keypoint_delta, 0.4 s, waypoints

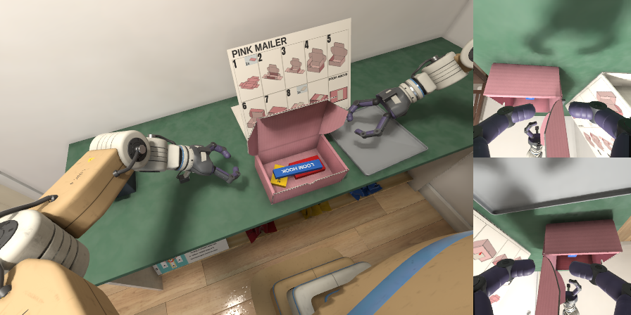R 307 508 441, -74 66 -12, 14 -3 -99, 37, tips 0 -27 130, 0 27 131. L -45 509 329, 68 66 32, -44 3 90, 36, tips 0 26 130, 0 -26 131. Base. Camera 610, -6 83 56, 100 7 0

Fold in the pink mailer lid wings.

R483449514520509546488504537i500500500 L505446519459510524485506542t500500500i500500500 B500500500
